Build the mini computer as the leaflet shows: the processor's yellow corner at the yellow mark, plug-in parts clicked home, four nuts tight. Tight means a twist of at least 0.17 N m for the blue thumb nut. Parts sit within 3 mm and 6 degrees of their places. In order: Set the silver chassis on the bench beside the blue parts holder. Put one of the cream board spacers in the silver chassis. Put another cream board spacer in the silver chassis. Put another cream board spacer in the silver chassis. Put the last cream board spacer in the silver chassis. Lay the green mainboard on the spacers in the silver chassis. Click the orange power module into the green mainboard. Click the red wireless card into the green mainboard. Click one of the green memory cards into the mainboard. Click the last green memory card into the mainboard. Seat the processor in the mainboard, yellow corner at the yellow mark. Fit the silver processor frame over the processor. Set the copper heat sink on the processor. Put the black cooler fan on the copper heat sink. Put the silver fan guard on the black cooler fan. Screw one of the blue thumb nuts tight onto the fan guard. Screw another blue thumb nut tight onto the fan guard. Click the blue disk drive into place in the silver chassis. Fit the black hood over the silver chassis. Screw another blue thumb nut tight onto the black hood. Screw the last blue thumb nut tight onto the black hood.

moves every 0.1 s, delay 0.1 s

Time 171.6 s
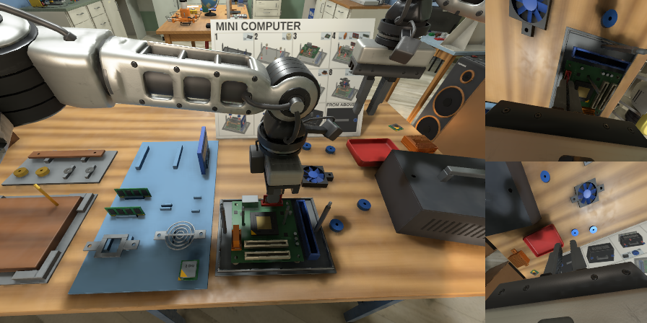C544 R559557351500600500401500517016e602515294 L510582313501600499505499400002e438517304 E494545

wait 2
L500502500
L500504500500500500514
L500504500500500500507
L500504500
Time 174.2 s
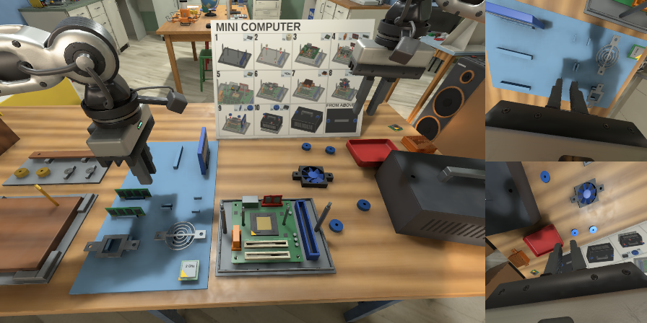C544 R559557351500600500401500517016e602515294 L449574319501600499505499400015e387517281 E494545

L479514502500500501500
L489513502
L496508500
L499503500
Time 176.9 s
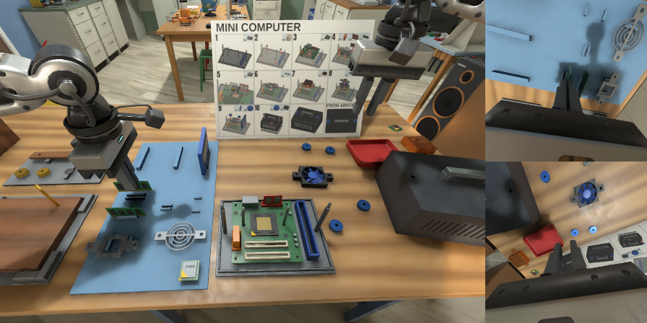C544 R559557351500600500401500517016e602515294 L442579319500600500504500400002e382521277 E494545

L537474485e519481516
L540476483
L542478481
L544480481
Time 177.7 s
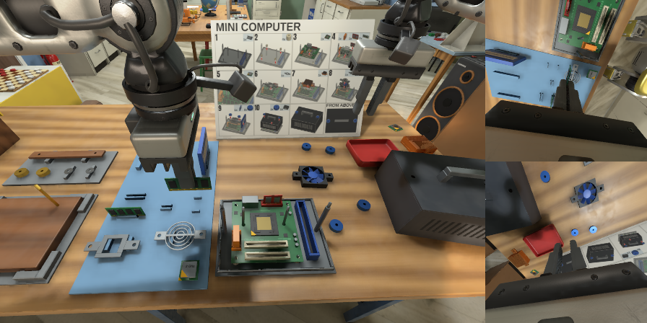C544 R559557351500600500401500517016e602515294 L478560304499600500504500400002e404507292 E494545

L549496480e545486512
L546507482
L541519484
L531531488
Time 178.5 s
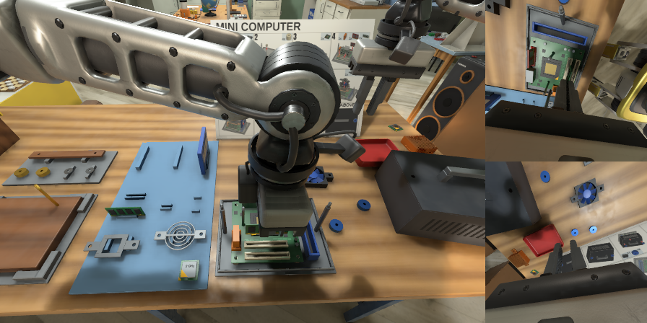C544 R559557351500600500401500517016e602515294 L505575293499600499503499400002e435507302 E494545

L501515500
L500507500
hold
hold
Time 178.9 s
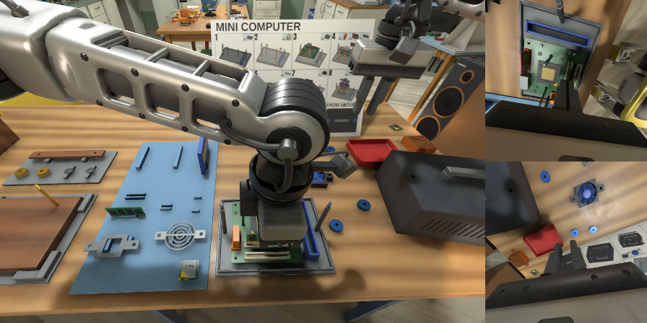C544 R559557351500600500401500517016e602515294 L506580293499600499503499400002e436511303 E494545

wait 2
L500502500500501500500
L501504500
L501505500
L500505500500500499500
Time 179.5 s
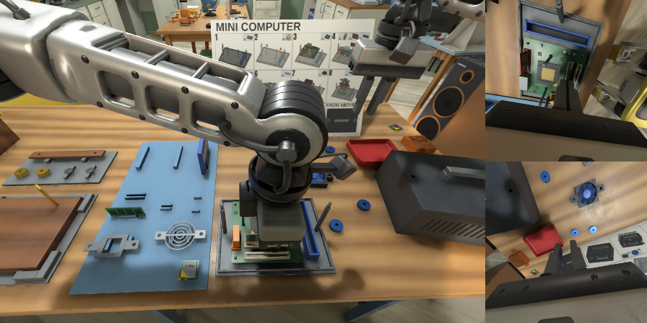C544 R559557351500600500401500517016e602515294 L506581293499600499502499400002e436511303 E494545

L500505500
L500504500
L500502500
hold
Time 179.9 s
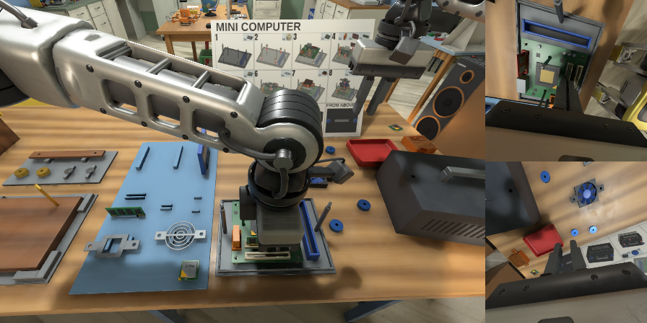C544 R559557351500600500401500517016e602515294 L506583293500600499502499400002e436512303 E494545

hold
L500504500
L500507500
hold
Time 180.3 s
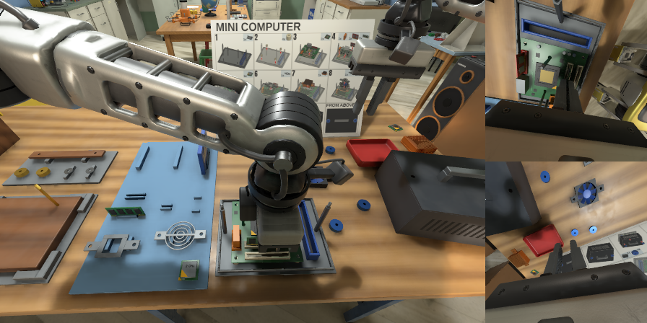C544 R559557351500600500401500517016e602515294 L506583293500600499502499400002e436513303 E494545

L500506500
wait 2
L500502500
L500498500
hold
L500498500
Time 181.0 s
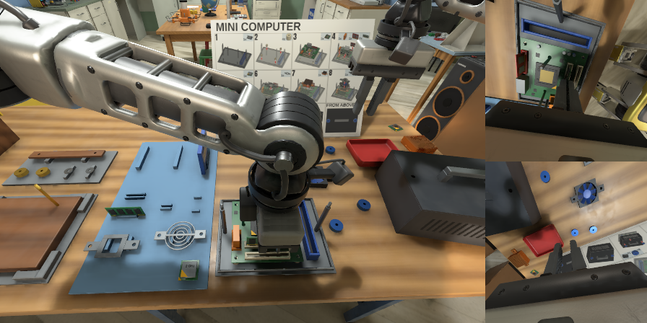C544 R559557351500600500401500517016e602515294 L506583292500600499502499400002e436512303 E494545

hold
hold
hold
L500502500
L500504500500500500514
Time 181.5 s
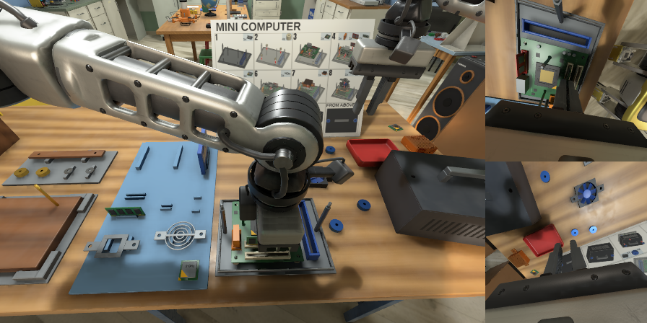C544 R559557351500600500401500517016e602515294 L506582292500600499502499400002e436512303 E494545

L500503499500501500507
hold
L500501500500500500500
L500499500
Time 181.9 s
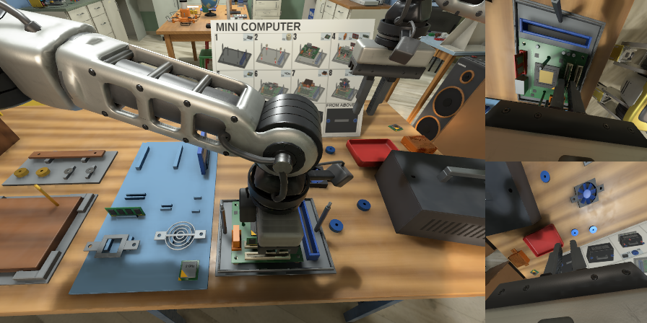C544 R559557351500600500401500517016e602515294 L506584292500600499502499400008e436513303 E494545

L500491500
L499480501
L494470503
L487465506500500500507
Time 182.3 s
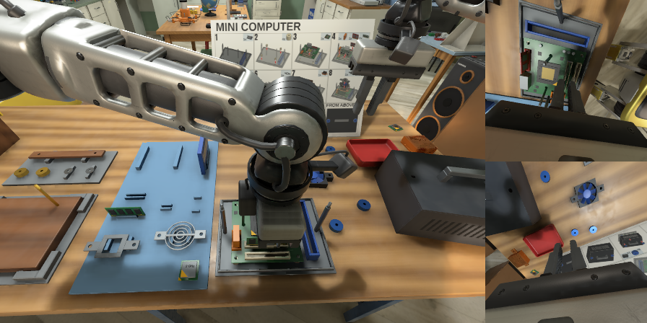C544 R559557351500600500401500517016e602515294 L505578293500600499502499400008e435511303 E494545

L476465510
L466470514
L458480516e457492487
L453490516
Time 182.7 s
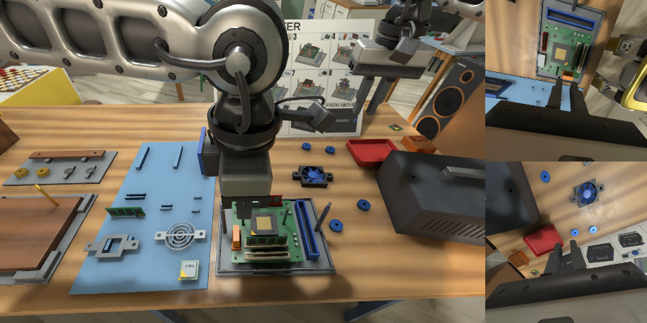C544 R559557351500600500401500517016e602515294 L494564297500600499502499400015e424505299 E494545

L451498515500499501500
L450503514
L450507513
L450510511
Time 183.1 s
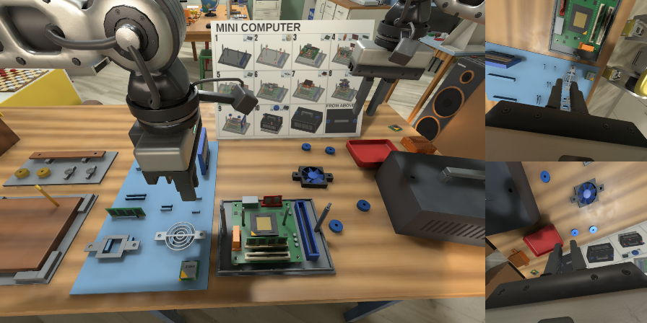C544 R559558351500600500401500517016e602516294 L473564304500600499503499400015e404507292 E494545

L449512508
L450514507501499500500
L453516506e468513469
L458518505
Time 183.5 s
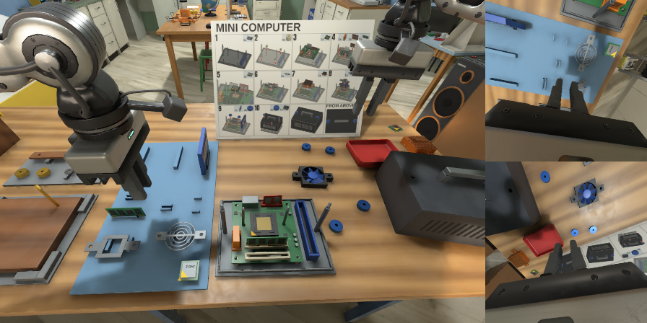C544 R559558351500600500401500517016e602516294 L451569307500600500504500400015e387514280 E494545

L468520504
L478521503
L488519502
L495515501
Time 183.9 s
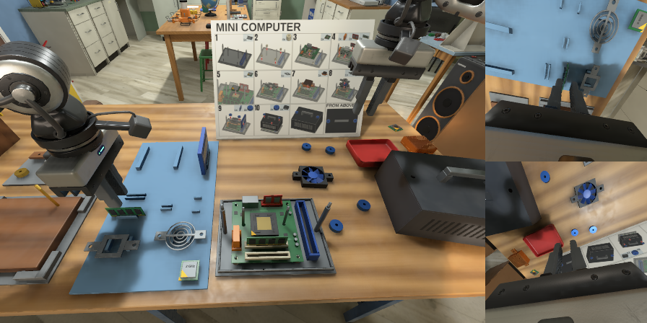C544 R559557351500600500401500517016e602515294 L439578309500600500504500400015e378519271 E494545

L499508500
L500502500
hold
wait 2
L498504500500501500500
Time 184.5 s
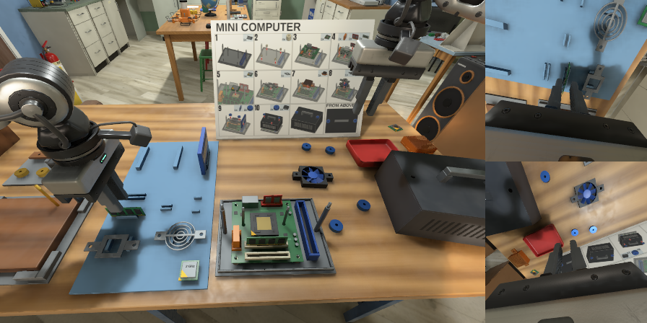C544 R559557351500600500401500517016e602515294 L438581309500600500504500400015e378521270 E494545

L496509500500502500500
L497512500
L499512500500501500500
L499510500
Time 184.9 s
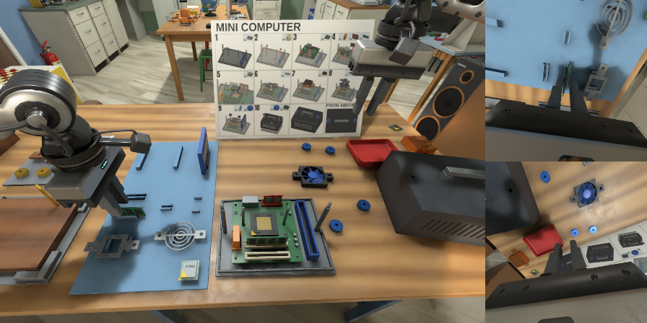C544 R559557351500600500401500517016e602515294 L437584309500600500502500400015e377523270 E494545

L499508500
hold
hold
hold
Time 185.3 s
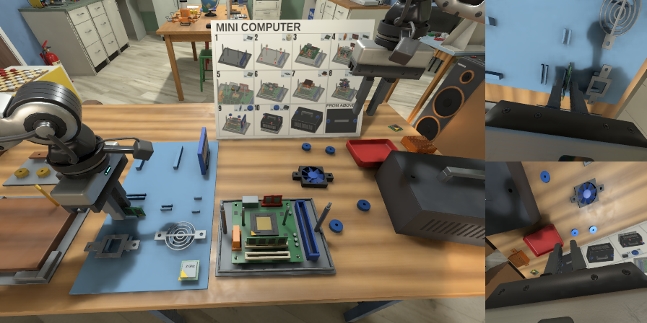C544 R559557351500600500401500517016e602515294 L437587309500600500501500400015e377524270 E494545

L500500500500500500484
hold
hold
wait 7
L501491499
